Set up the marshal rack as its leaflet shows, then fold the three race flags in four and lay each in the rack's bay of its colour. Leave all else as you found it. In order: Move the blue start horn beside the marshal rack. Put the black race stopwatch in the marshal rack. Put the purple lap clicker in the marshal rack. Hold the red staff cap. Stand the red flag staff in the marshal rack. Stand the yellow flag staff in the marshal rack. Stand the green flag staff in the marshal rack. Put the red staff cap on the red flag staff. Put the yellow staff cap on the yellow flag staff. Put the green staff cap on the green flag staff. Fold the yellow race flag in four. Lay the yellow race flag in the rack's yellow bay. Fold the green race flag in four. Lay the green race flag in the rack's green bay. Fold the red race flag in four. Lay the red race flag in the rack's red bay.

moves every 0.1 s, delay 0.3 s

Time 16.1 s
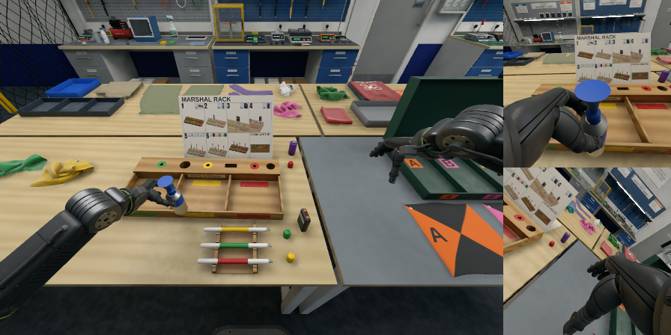C546 R587587341500600500500500600080t513490603i518589604m503590605r489590602l476588586e626547252 L436613342557579521536499407037t512489605i521439605m506440605r492466548l482466543e383597247 E500545

L484496567501491500500
L486496565501491501500t504476495i497514497r500499499l500499499
L488497562501491501500
L490498554501490501500
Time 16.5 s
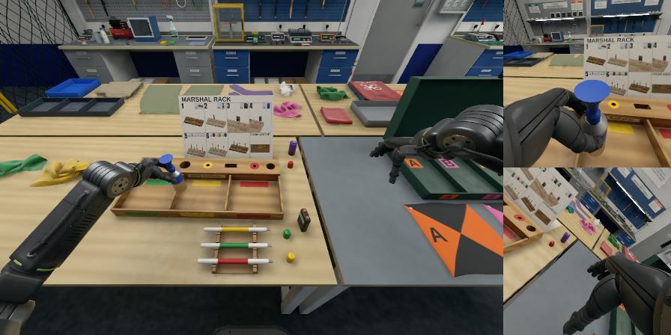C546 R587587341500600500500500600080t513490603i518589604m503590605r489590602l476588586e626547252 L430612363555579527545499410037t512489605i521439605m506440605r492466548l482466543e391600264 E500545

L492499546501491501500
L494501537501492500500
L495505530
L496511523
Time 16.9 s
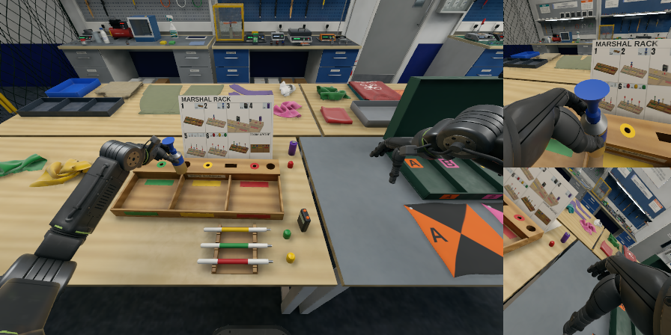C546 R587587341500600500500500600080t513490603i518589604m503590605r489590602l476588586e626547252 L426611382552579532553499415037t514489605i519438606m505440605r492465547l482465543e400598278 E500545

L497515518
L498516513
L499515508
hold
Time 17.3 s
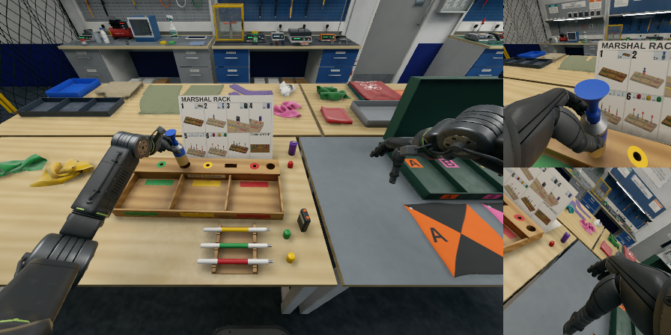C546 R587587341500600500500500600080t513490603i518589604m503590605r489590602l476588586e626548252 L425613393551579535557499418037t514489605i519438606m505440605r492465547l482465542e405597285 E500545

L499504501
Lt501476494r500499500
hold
hold
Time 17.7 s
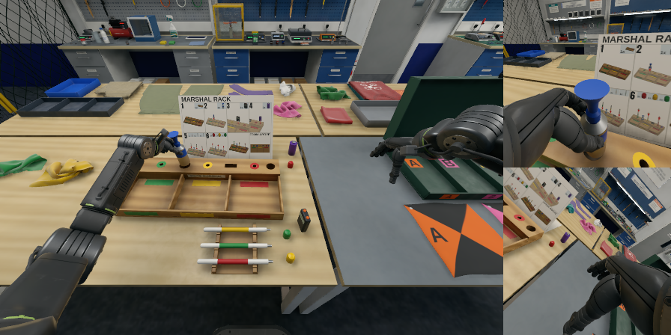C546 R587587341500600500500500600080t513490603i518589604m503590605r489590602l476588586e626548252 L424617396551579535557500418037t514489605i519438606m505440605r492465547l482465542e407597286 E500545

L499500499500500501500
L499501499499500503500
L499502499499500504500
L499503499
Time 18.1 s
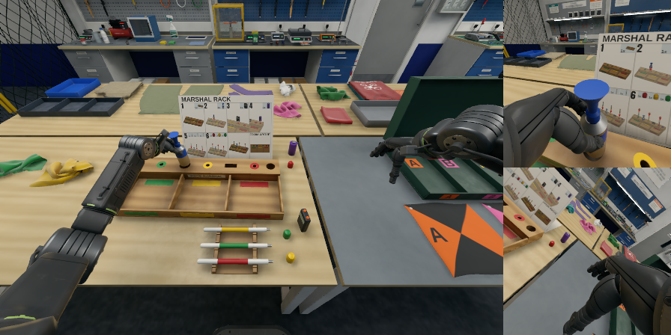C546 R587587341500600500500500600080t513490603i518589604m503589605r489590602l476588586e626548252 L424617396550579535557500418037t514489604i519438606m505440605r492464547l482465542e407597286 E500545

L499505499500500502500
L500506499500500501500
L500507499
L500507499t501476495
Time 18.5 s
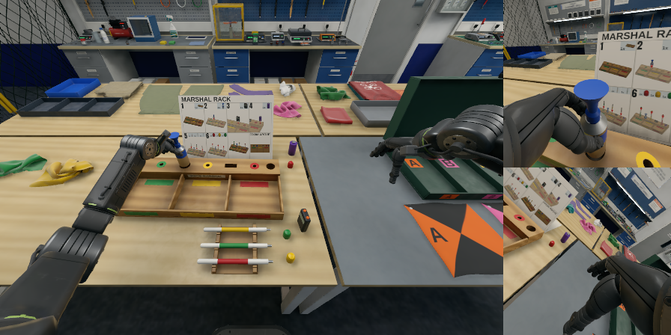C546 R587587341500600500500500600080t513490603i518589604m503589605r489590602l476588586e626548252 L424618396548581534557501418037t514489604i519438606m505440605r492464547l482465542e407597286 E500545

L499507498
L499507498
L499506498
L499506498
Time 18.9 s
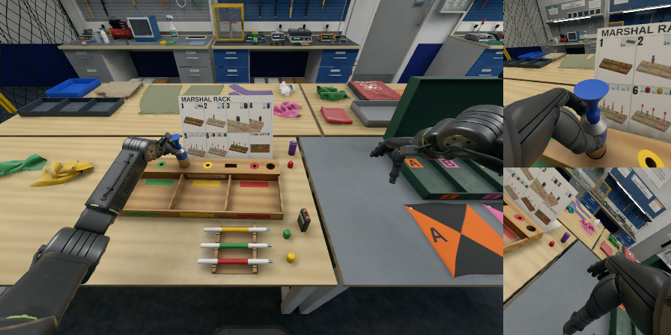C546 R587587341500600500500500600080t513490603i518589604m503590605r489590602l476588586e626548252 L424621396547581534557501418037t513489604i519439606m505440605r492464547l482465542e408598286 E500545

L500506499
L500506499
L500507499
L500507498
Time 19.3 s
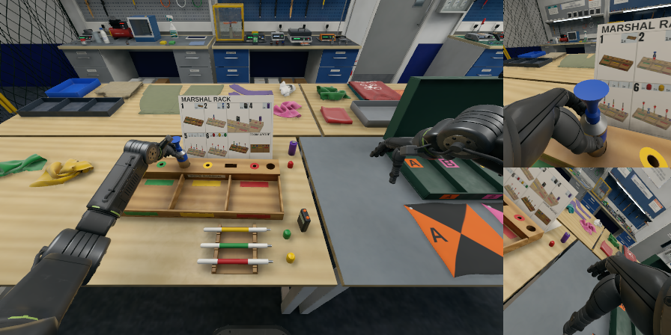C546 R587587341500600500500500600080t513490603i518589604m503590605r489590602l476588586e626548252 L424623396547581534557501418037t513489604i519439606m505440605r492464547l482465542e408598286 E500545

L500507498
L500507499
L499506499
L499506499
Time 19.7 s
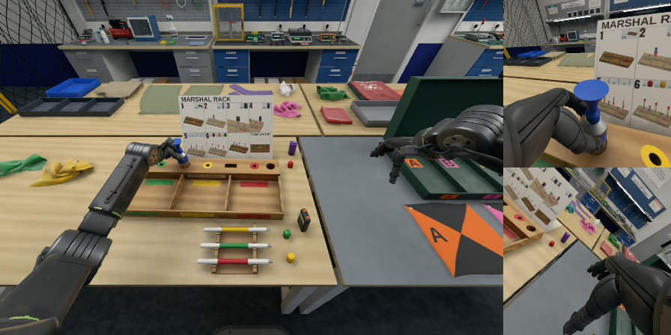C546 R587587341500600500500500600080t513490603i518589604m503590605r489590602l476588586e626548252 L424626396547581534557501418037t513489604i519439606m505440605r492464547l482465542e409599285 E500545

L499506499
L500506499
L500507499
L500507499
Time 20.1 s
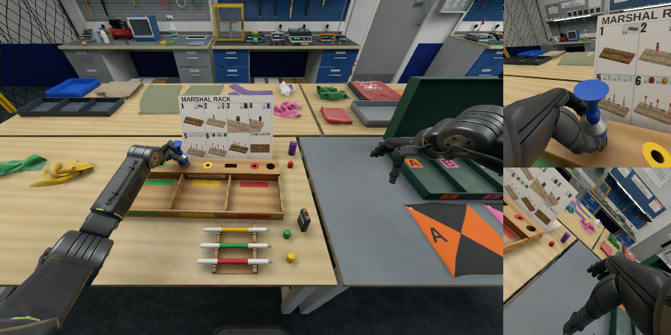C546 R587587341500600500500500600080t513490603i518589604m503590605r489590602l476588586e626548252 L424628396547581534557501418037t513489604i519439606m505440605r492464547l482465542e409600285 E500545

L500506498
L500504498
hold
hold
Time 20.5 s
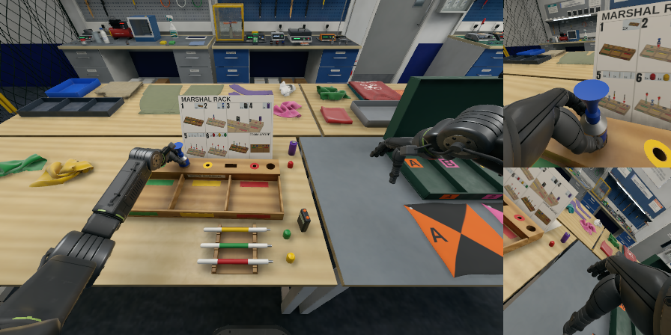C546 R587587341500600500500500600080t513490603i518589604m503589605r489590602l476588586e626547252 L424631396547581534557501418037t513489604i519439606m505440605r492464547l482465542e410600285 E500545

hold
L499499499500500500500
hold
hold
hold
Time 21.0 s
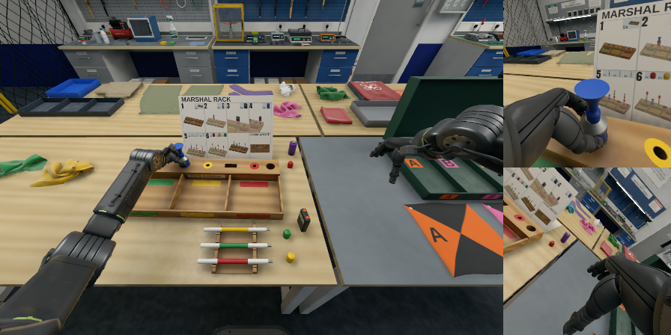C546 R587587341500600500500500600080t513490603i518589604m503590605r489590602l476588586e626547252 L424631396547581535557502418037t514489604i519439606m506440605r492464547l482465542e410600285 E500545

Lt500476495i499514497
hold
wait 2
Lt500477496m499509497
Lt500489499i500507499m500504499
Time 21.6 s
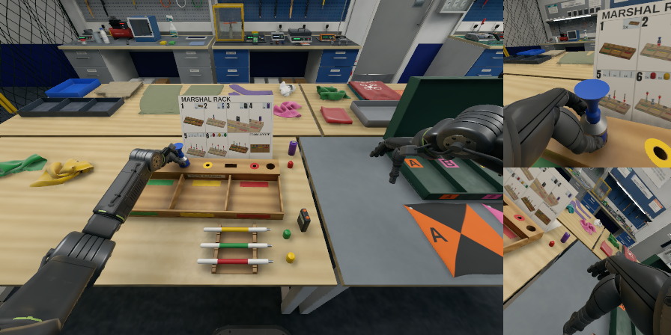C546 R587587341500600500500500600080t513490603i518589604m503590605r489590602l476588586e626547252 L424631396547581535557502418037t513489604i520439606m506440605r492464547l482465542e410600285 E500545

Lt501500500i500499500m501500500
Lt500501500m500499500
Lt500501500i499498500m500498500
Lt500502500i500498500m500498500
Lt500503500i500497500m500497500
Lt500507499i500490499m500490500r500502502l500501501
Lt499510499i500486499m500485500r500502506l500502504
Lt499512500i500484500m500483500r500500504l500501503
L500499499t499507500r500500503l501501505
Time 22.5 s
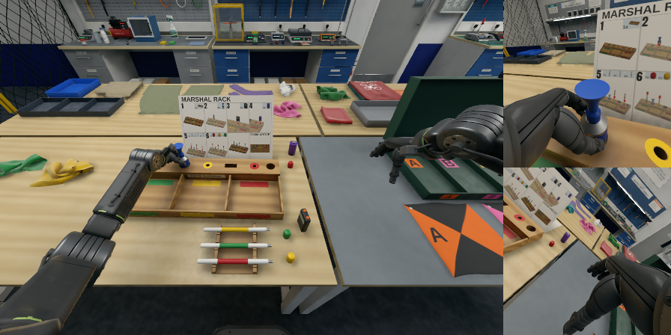C546 R587587341500600500500500600080t513490603i518589604m503590605r489590602l476588586e626547252 L424631396547581535557502418045t513493605i520435606m506436605r492464547l482465543e410600285 E500545

Li500495500r500500502
Ll501500503
Lr500500502
Ll500500501
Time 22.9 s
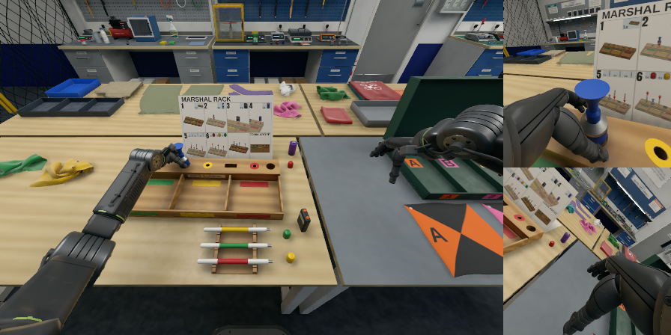C546 R587587341500600500500500600080t513490603i518589604m503590605r489590602l476588586e626547252 L424631396547581535557502418074t512504604i520417606m506419605r492465552l482467547e410600285 E500545

Lr500500502l500500501
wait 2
L493492496
L487483492
L482470485499502501500
L483460478498505502500
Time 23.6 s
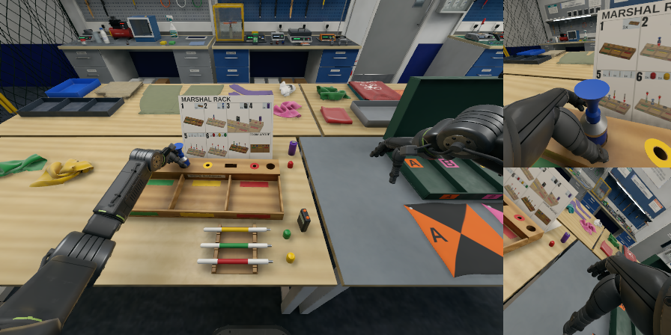C546 R587587341500600500500500600080t513490603i518589604m503590605r489590602l476588586e626547252 L424631396547581535557502418074t512504604i520417605m506418605r492466555l482467550e410600285 E500545

L489455472497511504500
L496454467496516505500
L503458464496520506500
L506463463496522507500t500495500i500502500m500503500
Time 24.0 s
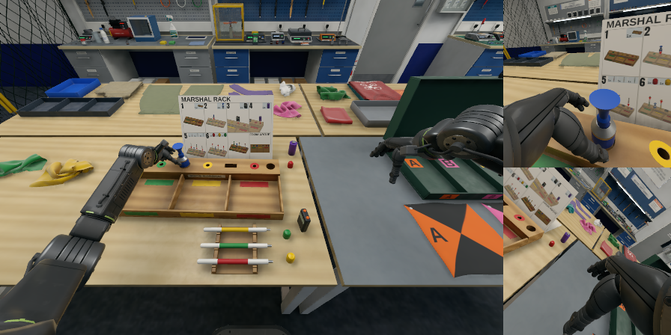C546 R587587341500600500500500600080t513490603i518589604m503590605r489590602l476588586e626548252 L419622391547582533555502417074t512504604i520417605m506418605r492466555l482467550e402598281 E500545

L510474464496523507500t500490500i500508500m500509500
L513484466497523507500t500493500i500512500m500511500
L518492469498523507500t500493500m500505500
L524496472500523506500t500495500i500504500m500504500
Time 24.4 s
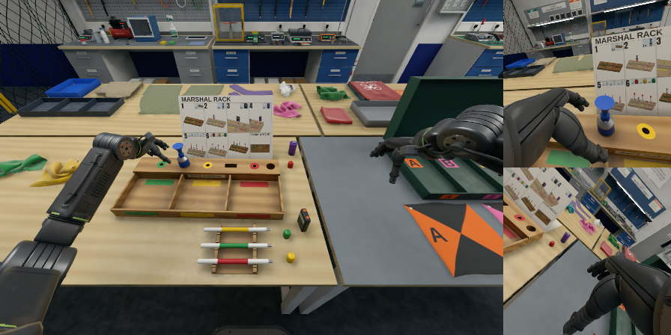C546 R587587341500600500500500600080t513490603i518589604m503590605r489590602l476588586e626547252 L420609380546587520538502407070t512502604i520418605m506419605r492466555l482467550e394593277 E500545

L530497474501524506500t500494500
L535498475502524506500t501489500i500503500m500506500r500500499l500500499
L540499476502523506500t500500501i500501500m500501500r500501500l500501500
L545501477502523506500t500502500
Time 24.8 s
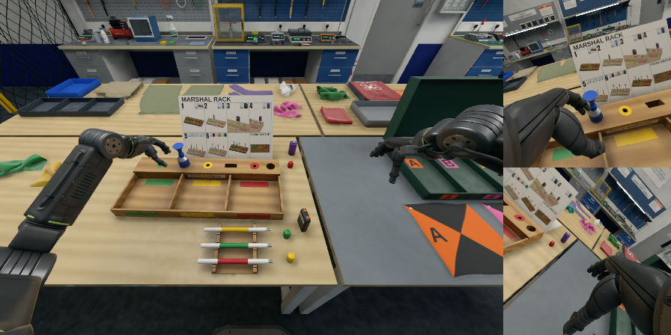C546 R587587341500600500500500600080t513490603i518589604m503589605r489590602l476588586e626547252 L427607370542591507511503401051t512492604i520429605m506428605r492466555l482467550e391592274 E500545

L551501478502523506500i500499500l500500501
L555500479502523506500e510501513
L558499479502523506500t500501500e508495516
L559498479502523506500e510494519
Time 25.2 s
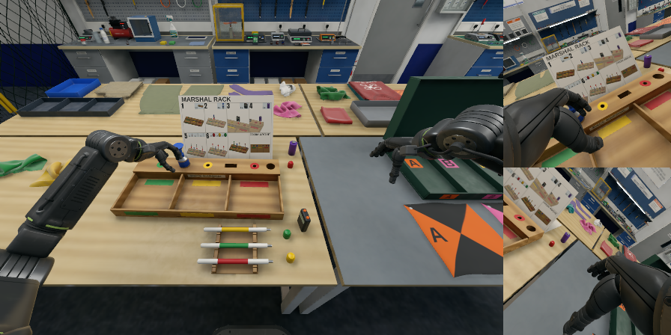C546 R587587341500600500500500600080t513490603i518589604m503590605r489590602l476588586e626547252 L438607363536593500488505401048t512491605i520430605m506430605r492467555l482468550e391592274 E500545

L560498480502523506500e513491523
L561499481502523506500e518492526
L563499482502523506500e521489530
L565499482502523506500e525489532
